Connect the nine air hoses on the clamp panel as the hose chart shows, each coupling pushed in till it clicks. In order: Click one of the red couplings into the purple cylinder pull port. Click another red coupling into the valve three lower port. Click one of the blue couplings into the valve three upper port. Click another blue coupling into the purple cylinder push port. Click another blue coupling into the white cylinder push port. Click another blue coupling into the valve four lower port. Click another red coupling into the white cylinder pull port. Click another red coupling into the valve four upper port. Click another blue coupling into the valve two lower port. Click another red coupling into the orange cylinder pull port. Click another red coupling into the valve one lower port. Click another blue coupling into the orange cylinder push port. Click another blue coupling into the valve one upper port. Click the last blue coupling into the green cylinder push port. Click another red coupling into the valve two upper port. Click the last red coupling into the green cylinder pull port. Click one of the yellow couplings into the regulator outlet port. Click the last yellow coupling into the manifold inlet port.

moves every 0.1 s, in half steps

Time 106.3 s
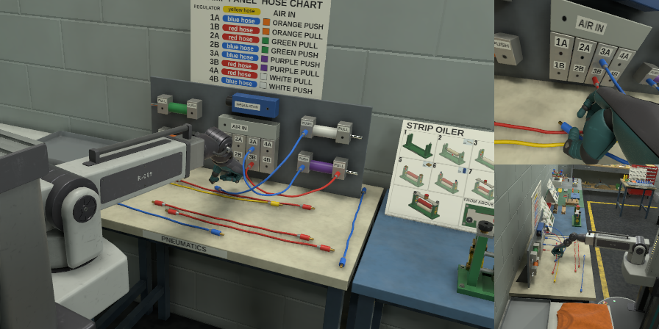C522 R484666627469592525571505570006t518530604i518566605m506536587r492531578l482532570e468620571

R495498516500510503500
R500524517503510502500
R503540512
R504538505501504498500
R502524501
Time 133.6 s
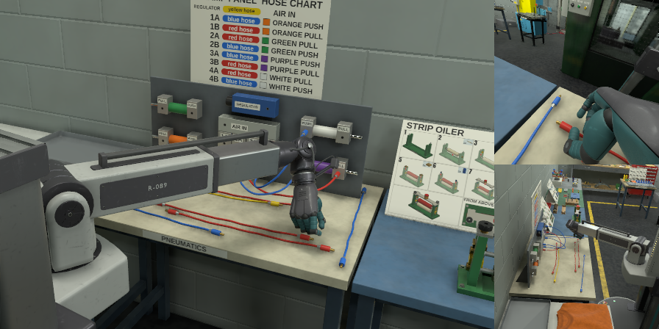C522 R556668546539592493468507406006t517530604i518565605m507536587r491531579l482532570e519619562

R522550484494512501500
R510528493
R504510498500502500500
hold
hold
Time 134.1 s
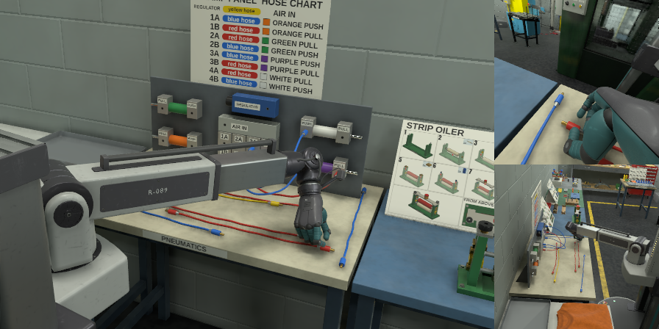C522 R558673544539592491464506407006t517530604i518565605m507536587r491531579l482532570e525625562

R499500502
hold
hold
R500500503
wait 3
R499514502
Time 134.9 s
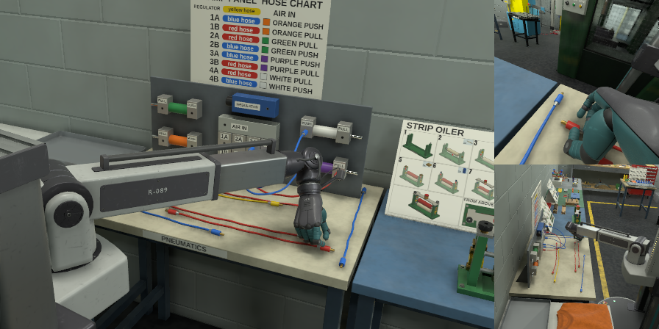C522 R558673545539592491464506407006t517530604i518565605m507536587r491531579l482532570e524625562

R499526502498502499500
R499530502
R499526502498502499500
R500518500
R502510501
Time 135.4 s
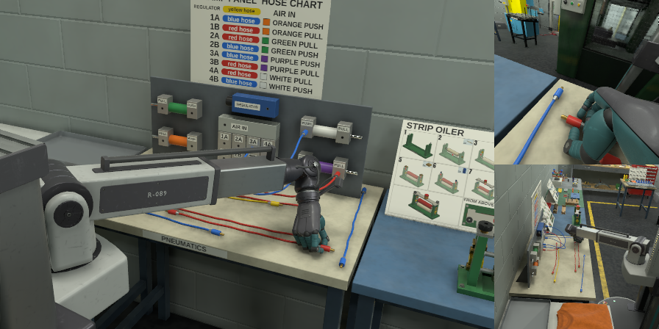C522 R557678545540591489463505407005t517530604i518564603m507536587r491531579l482532570e524630563

Ri499502502
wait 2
Rt500504500i500499502
Rt500505500i500497501
hold
Rt500503500i500497501
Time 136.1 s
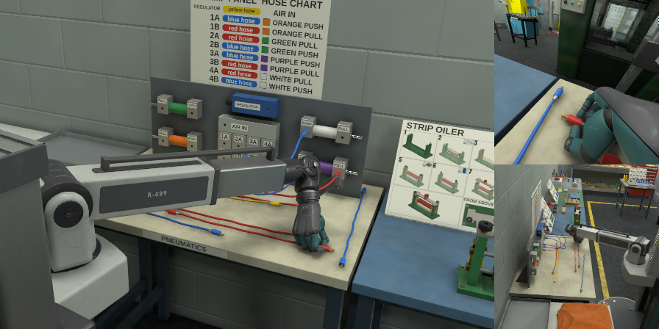C522 R557678545540591489463505407000t518534604i519561603m507536587r491531579l482532570e524631563

R502508501t500503498i501496499r500500499
Rt501515492i503486492m500499497r500499496l501499497
Rt503525483i505478483m500498496
Rt504527481i506477481m500498496r500499496l502499496
Rt503527481i506477481m500498496r500499496l502500496
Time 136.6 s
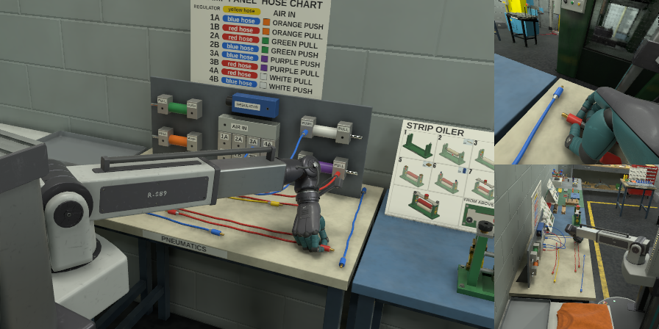C522 R557679545540591489463505407000t519536603i519558602m507534583r491530575l483531566e524631563

Rm500498496r500499496l502500496
Rm500499496r500499496l501499496
Rm500499496r500499496l501499496
Rm500499496r500499496l500499496
R503494502500498500500m500499496r500499496
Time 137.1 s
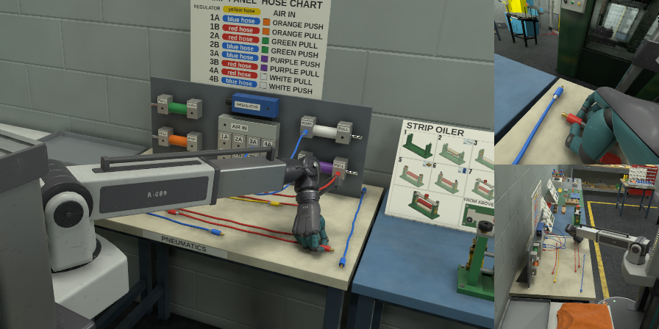C522 R557679545540591490463505407000t519536603i519559603m507532576r492529569l484530559e524631563

R504470505500494500500t503526480m500499496r500499496l500501498
R505444516500484500500t503525481i506477481m500499496r500500496
R507428532502468501500t503521485i505480485m500499496r500500496l500501498
R512426545500454503500t502517488i504484489m500500496r500500496l500500497
R515432555500448503500t501514491i503486491r500500496l500500498
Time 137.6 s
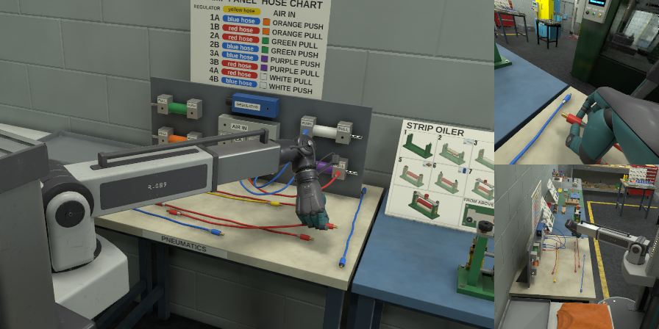C522 R559663553540592500488506401000t519536604i519559603m507531570r492528564l483531555e520619565

R516438563502444501500t501517489i503484489m500501498
R517442569502444501500t502519486i505481486l501500501
R518442575502446501500t503522484i505479483m500501500l501500502
R521440580502448501500t503524482i505477481
R522438582502446501500t503526479i506476478r500501499
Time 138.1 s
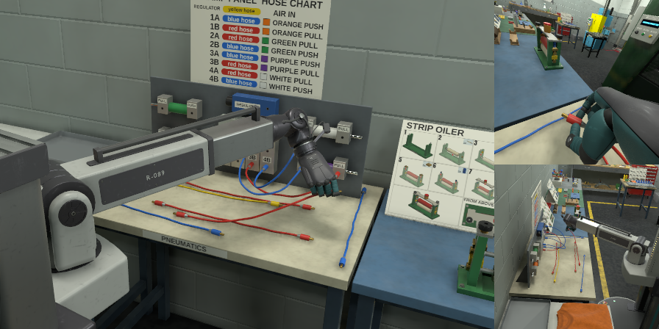C522 R563648572533593519535507407000t518536604i519559603m507532569r492528563l483531555e515605571

R521438584502446501500
R521440584502446501500
R521444577502446501500i506476479
R520450574502444501500
R520452574502442501500
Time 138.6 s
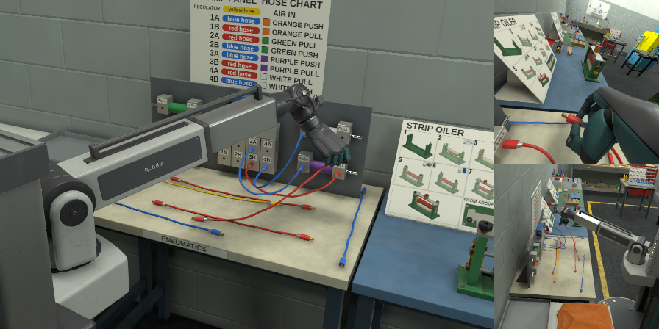C522 R568633593519593532575507434000t518537604i519559603m507532569r492529564l483531555e516591576

R521460577503444502500
R524466579503448502500
R525478575502460501500
R524492566503474500500
R518500547503486500500
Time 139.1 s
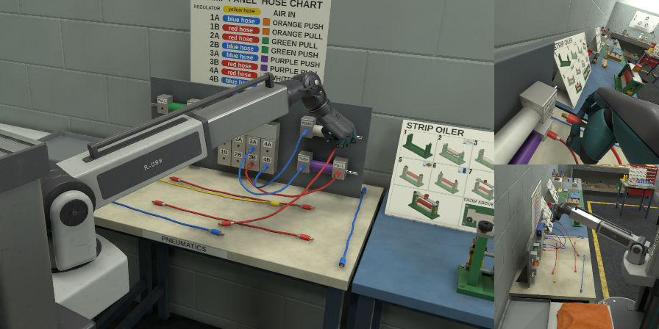C522 R572626610506593536593508463000t518537604i519559603m507532569r492529564l483531555e524584583

hold
Rt504524481i506477480
Rt503521485i505480485r500500498l501500500
Rt502517489i504483489m500499498r500499497l500500499
Rt501512492i503487492m500499499
